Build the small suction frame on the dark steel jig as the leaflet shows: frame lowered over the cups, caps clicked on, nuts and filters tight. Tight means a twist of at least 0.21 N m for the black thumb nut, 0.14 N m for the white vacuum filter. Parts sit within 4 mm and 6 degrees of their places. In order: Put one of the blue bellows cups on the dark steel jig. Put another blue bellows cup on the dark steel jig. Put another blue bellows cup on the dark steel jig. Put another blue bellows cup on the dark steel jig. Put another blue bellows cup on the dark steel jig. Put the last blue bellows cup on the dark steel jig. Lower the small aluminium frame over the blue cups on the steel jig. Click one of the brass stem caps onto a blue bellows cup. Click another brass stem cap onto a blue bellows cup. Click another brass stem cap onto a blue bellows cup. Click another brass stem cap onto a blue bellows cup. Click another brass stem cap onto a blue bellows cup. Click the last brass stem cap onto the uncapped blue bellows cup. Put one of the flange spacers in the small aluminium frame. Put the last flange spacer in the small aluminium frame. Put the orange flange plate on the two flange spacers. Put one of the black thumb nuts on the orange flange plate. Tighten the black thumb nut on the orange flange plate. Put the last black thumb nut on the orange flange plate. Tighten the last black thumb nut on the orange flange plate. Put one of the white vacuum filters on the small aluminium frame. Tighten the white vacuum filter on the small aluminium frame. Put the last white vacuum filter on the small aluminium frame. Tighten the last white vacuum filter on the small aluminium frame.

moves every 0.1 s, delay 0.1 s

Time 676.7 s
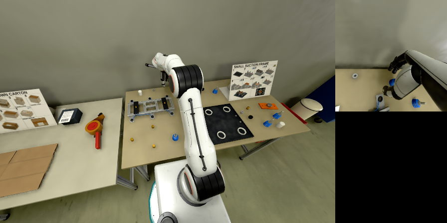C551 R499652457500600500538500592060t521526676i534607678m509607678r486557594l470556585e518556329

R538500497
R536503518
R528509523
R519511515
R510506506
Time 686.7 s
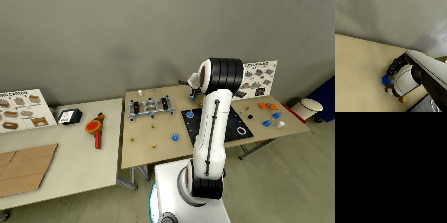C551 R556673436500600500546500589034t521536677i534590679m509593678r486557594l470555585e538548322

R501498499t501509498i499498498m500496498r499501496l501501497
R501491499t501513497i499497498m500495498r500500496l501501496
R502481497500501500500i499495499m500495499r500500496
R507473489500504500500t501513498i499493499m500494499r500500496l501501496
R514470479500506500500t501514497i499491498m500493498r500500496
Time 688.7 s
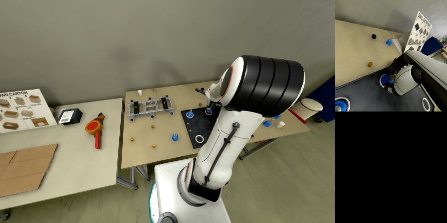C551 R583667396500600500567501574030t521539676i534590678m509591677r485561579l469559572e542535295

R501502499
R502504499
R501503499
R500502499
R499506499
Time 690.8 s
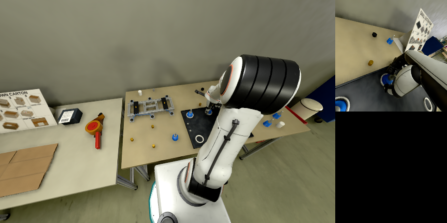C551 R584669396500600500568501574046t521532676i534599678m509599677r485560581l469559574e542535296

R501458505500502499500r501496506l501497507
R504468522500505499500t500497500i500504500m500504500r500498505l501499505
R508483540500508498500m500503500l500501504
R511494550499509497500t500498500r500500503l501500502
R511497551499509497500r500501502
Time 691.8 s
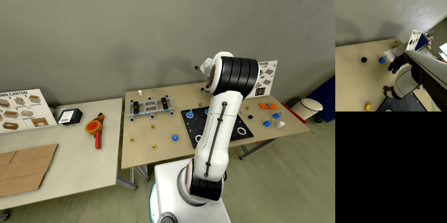C551 R591652433506600498583496555060t521526676i534607678m509607678r486557593l470556585e544547320

R524501543501508496500
R531502536501507496500
R537502530501506496500
R533505524501505497500
R522510518501504497500
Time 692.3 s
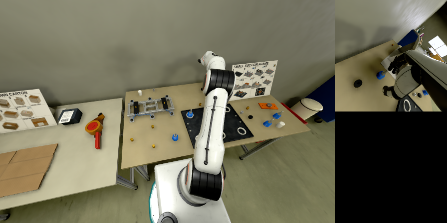C551 R607653457511599495591492541060t521526676i534607678m509607678r486557593l470556585e550573343

R511508510501503498500
hold
hold
hold
R500511500
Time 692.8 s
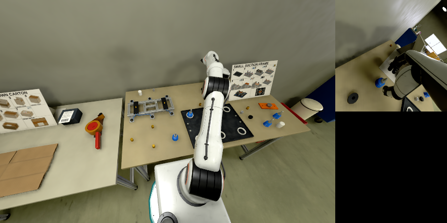C551 R611656460512599495592490538060t521526676i534607678m509607678r486557593l470556585e552579346

R502523500500499499500
R503533498
R504532496t500502500i500497500m500497500
R503525496501500500500t500505500i500495500m500495500
R502516498m500495500
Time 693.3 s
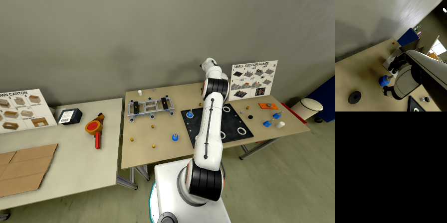C551 R613670460513599495591490539058t521526676i533606678m509605678r486557593l470556585e553583348

R500507499t500504500i500495500m500495500
Rt500503500i500495500m500495500
Rt500503500i500495500m500495500
R500498499t500503500i500495500m500495500
Rt500504500i500495500m500495500
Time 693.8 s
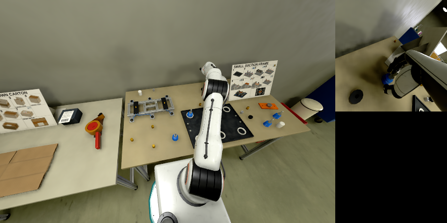C551 R613673460513599495591490539044t522532676i533598678m509597678r486557593l470556585e553584348

Rt500504500i500495500m500495500
Rt500504500i500495500m500495500
Rt500504500i500495500m500495500
Rt500504500i500495500m500495500
Ri500498499m500498499l501500499
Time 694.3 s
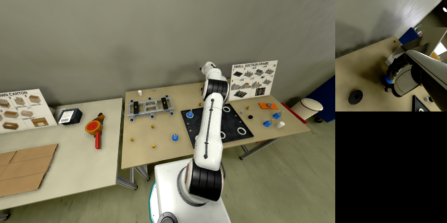C551 R613673460513599495591490539033t522537677i534591678m509591678r486557593l470556585e553584348

Rt501513497i499495498m500495497r500501497l501500497
R498499498t501522494i498491497m499491496r500500496l501500496
Rt502523493i498490497m499490496r500500496
Rt502523494i498488497m499488496r499500496l501501496
Rr499500496
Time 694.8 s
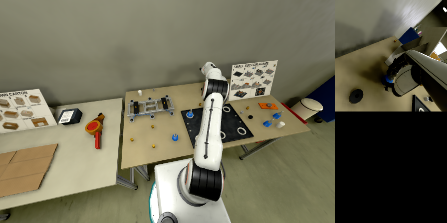C551 R613673460513599495591490539029t522539676i533590678m508590678r486557590l470556581e553583348

Rr500501496l501501497
R499494498r500501496l500501497
R497485496
R492482487r500501496l500501497
R484486472
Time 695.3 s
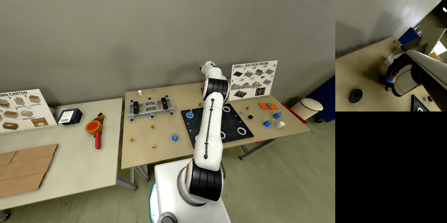C551 R612669459513599496591489539029t522539676i533590678m508589678r486558584l470558576e552578346

R483491460r500501497l500501497
R492492453
R502494450r499502498
R510495449
R515495450
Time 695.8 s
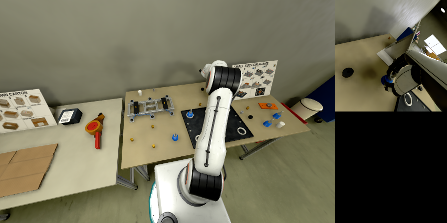C551 R608665436514599497591489539029t522539676i533590678m508589678r486560580l469559573e549556329

R519496451
R521497453
R521498455
R518500460
R513506470499501500500
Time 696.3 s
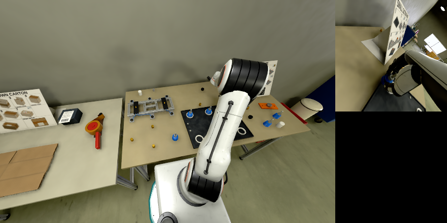C551 R618664413513599496591489539029t522539676i533590678m508589678r486560580l469559573e551546317

R507510482
R503507492
hold
hold
R501501499499500501500
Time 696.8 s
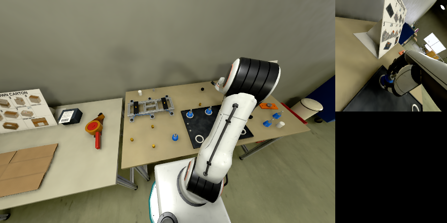C551 R622667404513599496592490539029t522539676i533590678m508589678r486560580l469559573e553545314

R503503498498500502500
hold
R500500499
R499505498
R499511498
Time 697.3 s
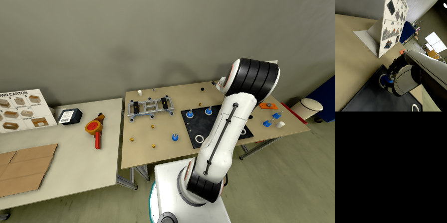C551 R623669404511599494592492539029t522539676i533590678m508589678r486560580l469559573e554546315

R500509499t501523494m500489496r500501499
hold
R499502498
hold
Rt501518495i499491497m500492497
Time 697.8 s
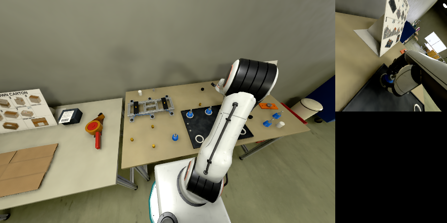C551 R623671404512599494592492539029t521539676i533589678m508589678r486561579l469559572e554546316

R499500499t500506499i500497499m500497499
R500499499t500499500i500501500m500501500
R500498499500499500500t500499500m500501500
Rt500498500i499502500m500502500
Rt500498500i500502500m500502500
R499497499t500495500i500507500m500507500r500499502l500499502
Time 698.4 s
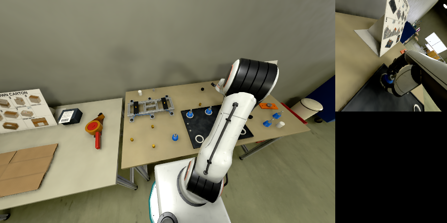C551 R623671404512599494591492540034t521536677i533592678m508591678r486561579l469559572e554546315

R498487500t500491500i500512500m500513500
R498475500t500493500r500497509l501497507
R499462499i500506500r500498506l501499505
R504456497t500501500i500501500m501501500l501499503
R521466494500500501500t500498500i500503500m501503500r500500503l500500502
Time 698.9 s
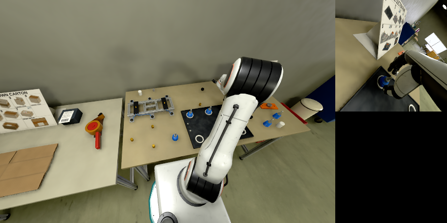C551 R623659404512599494591491540055t521528677i533604678m508604678r486558587l469557579e551542309

R540483491500500502500l500500502
R551496491501500503500r500500503l500500502
R553499491r500500503l501500502
R553499489501501501500r500500503l501500502
R552498488502501501500r500500503l501500502
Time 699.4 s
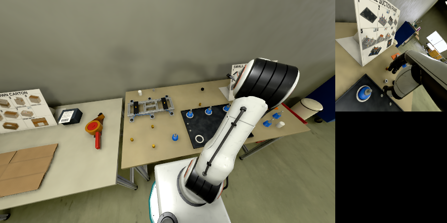C551 R643652401508599495592494540059t521526677i533607678m509607678r486558590l469556581e559544309

R552498489502500501500l500500502
R550499489502500501500l500499502
R549500488
R548500488502501500500
R549499488
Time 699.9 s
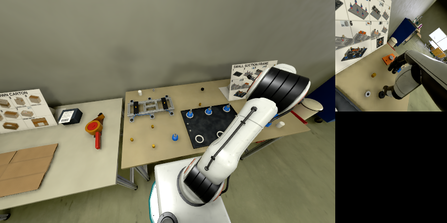C551 R670652395504600496592498539059t521526677i533607678m509607678r486558593l469555584e573551310

R550498489502500500500
R552498489502500501500
R553498490
R550500492501501500500
R547503493502501500500
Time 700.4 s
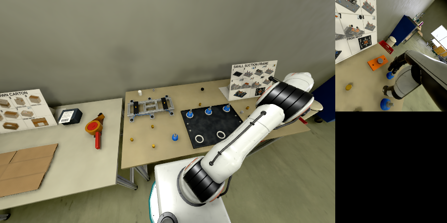C551 R701652390501600498592500539059t521526677i533607678m509607678r486558593l469555585e592569313

R537508494502500500500
R525510495
R512507498
R504502499501501499500
hold
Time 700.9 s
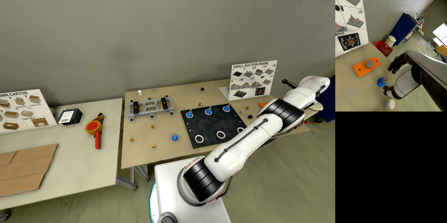C551 R715656388499600500592501539060t521526677i533607678m509607678r486558593l469555585e601582314

hold
R501511499
R502524499
R501534499
R500533499t500503500i500497500m500497500
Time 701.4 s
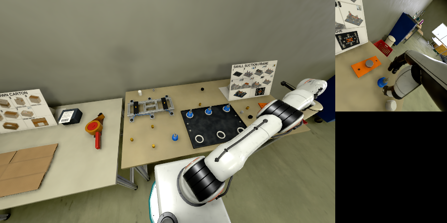C551 R716663388500600500592500538060t521526677i533607678m509607678r486558593l469555585e602585314

R499526499t500505500i500495500m500495500
R499517499t500505500m500495500
R499508499t500505500i500495500m500495500
Rt500504500i500495500m500495500
Rt500504500i500495500m500495500
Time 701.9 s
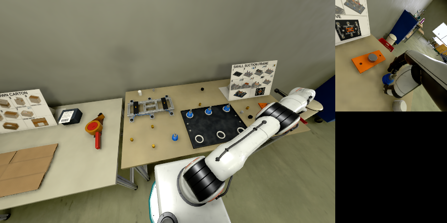C551 R716674387500600500592500538047t521532677i533600678m509600678r486558593l469555585e603588315

Rt500504500i500495500m500495500
Rt500504500i500495500m500495500
Rt500505500i500495500m500495500
Rt500505500i500495500m500494500
Rt499500500i500495500m500499500
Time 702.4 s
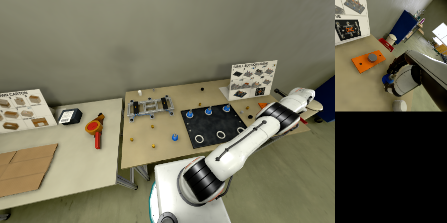C551 R717674388500600500592500538034t522538677i533593678m509593678r486558593l469555585e603588315

R499497499t500506498i500498499m500497498
R498489499t501515496i499495498m499493497r500500497l501501497
R497478499t502524493i499492497m499490496r500500496l501501496
R491464496t502524493i499489497m499489496r500500496
R484456491500501500500r500500496l501501496
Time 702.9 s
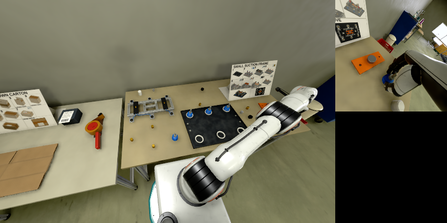C551 R716668387500600500592500538030t522540676i533591678m509592678r486558590l470556581e601582314

R473457488m500488496r500500496
R462467485499501501500i498489497r500501496l501501497
R454478482499502501500r500501496l500501497
R451485480
R449491478499501501500r499501496l500501497
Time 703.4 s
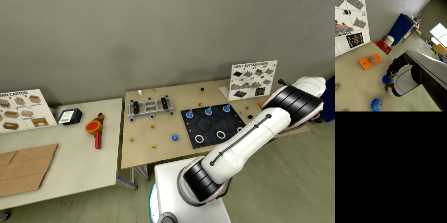C551 R698650380501600501594499535030t522540676i534591678m509592678r486558584l470558576e584555305

R448495478
R448499480499501502500r499501497l500501497
R448501481
R448501481498501502500t501522494r500502498
R449500480
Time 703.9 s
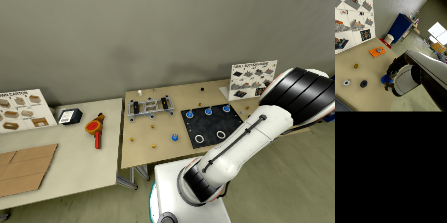C551 R673648370501600501594498534030t522540676i534591678m509592678r486559580l469559573e568542296

R449500480499501502500
R449501478
R452507478499501501500
R456515479
R462528483499501502500
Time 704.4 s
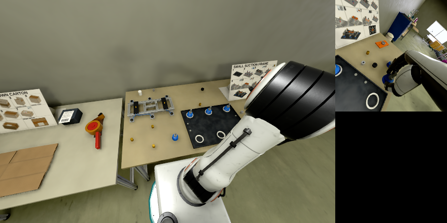C551 R644650357502600501595498532030t522540676i534591678m509592678r486561579l469559572e547532282

R469538488499502502500
R481538493
R492530496
R497516498
R499505499
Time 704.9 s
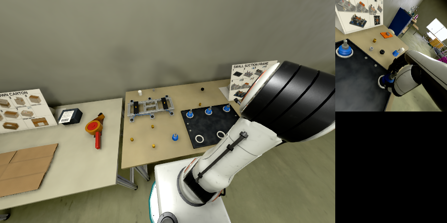C551 R633666352500600500595500530030t522540676i534591678m509592678r486561579l469559572e548533284

hold
hold
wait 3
R499500500
hold
hold
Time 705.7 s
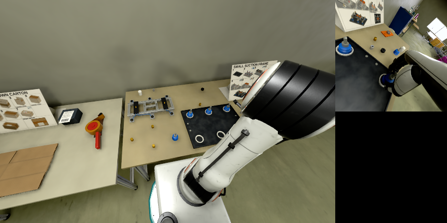C551 R633668352500600500595500530030t522540676i534591678m509592678r486561579l469559572e549533285

R500499500
hold
R499500501
R499502502
R499503502
hold
R499503500
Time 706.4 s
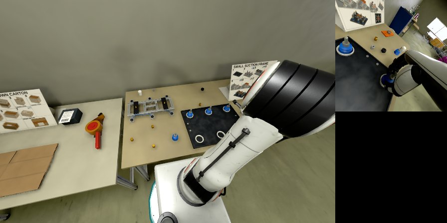C551 R633669353500600500595500530030t522540676i534591678m509592678r486561579l469559572e550533286

R499509500
R499511500
hold
R499503500
hold
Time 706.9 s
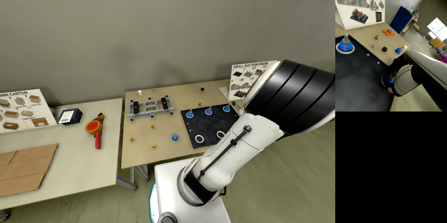C551 R633672353500600500595500530030t521540676i534590678m509592678r486561579l469559572e552534288

hold
R499500499t501511498i499495499m500494498
R500499499t501500500i500499500m500499500
R500499499t500499500i500501500m500501500
Rt500499500i500502500m500502500
Rt500499500i500502500m500502500
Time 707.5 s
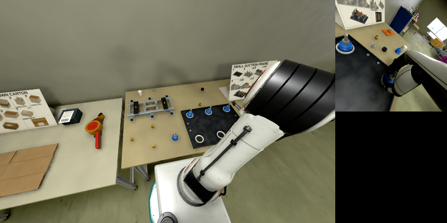C551 R633672353500600500595500530033t521538677i534592678m509593678r486561579l469559572e551534287

R499497499t500498500i500503500m500503500
R499487500t500491500i500509500m500509500r500500504l500498504
R499476500t500491500i500511500m500510500r500498505
R500463501r500497510l501497508
R503457502t500501500i500501500m500501500l501498506
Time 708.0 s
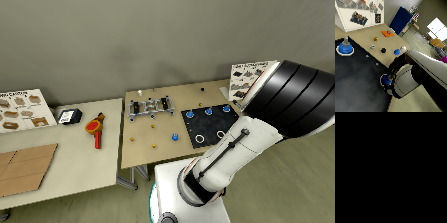C551 R633665353500600500595500530052t521529677i534603678m509603678r486559584l469557576e546532282

R518465506500497500500t500497500i500503500m500503500r500500505l500500504
R535478510500494501500i500503500r500500503l500500502
R546491511499493501500r500500503l501500503
R549497512500494500500
R547500513500494499500r500499502l501500502
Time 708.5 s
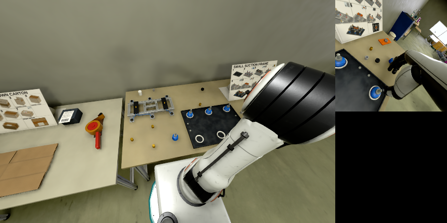C551 R646652357499600499593501537059t521526677i534607678m509607678r486558592l469556582e550533284

R546499514501494499500
R546499514501494499500
R547500514501494498500
R546502513501495498500
R544503512501495498500
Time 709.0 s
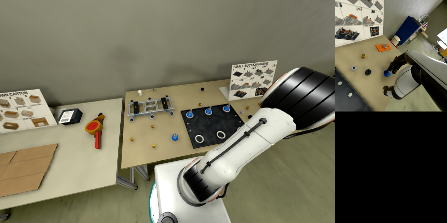C551 R672652365498600499588502548060t521526677i534607678m509607678r486557594l470556584e569541294

R534507509501496498500
R522510506501497498500
R511507502501498498500
hold
hold
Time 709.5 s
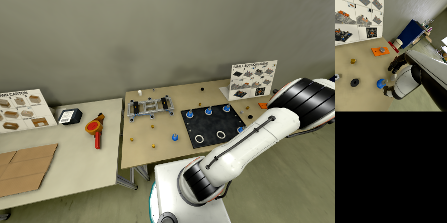C551 R688656370499600499584501554060t521526677i534607678m509607678r486557594l470556584e581551299

hold
R498511498
R497524496
R498534496
R499534498t500503500i500497500m500497500
